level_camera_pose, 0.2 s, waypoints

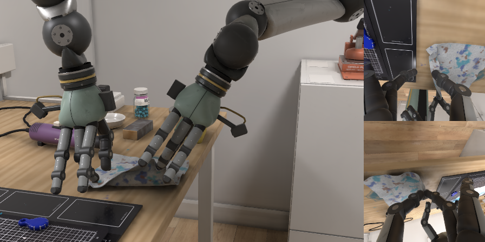R -32 305 729, -53 84 -12, -12 -21 -97, 0, tips 0 -9 145, 23 84 143, 0 6 148, -23 89 140. L -146 312 708, 17 98 -5, 25 0 97, 30, tips 0 25 145, 23 -102 129, 0 -23 147, -23 -102 129. Camera 366, 0 31 95, 100 1 0
R492576432447584488488479403000t500500500i500500500m500500500r500500500 L464578427517598495525500597030t500500500i500500500m500500500r500500500

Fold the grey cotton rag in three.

Rt500513494i500504497m500481491 L464578428517598495525500597030t500499500
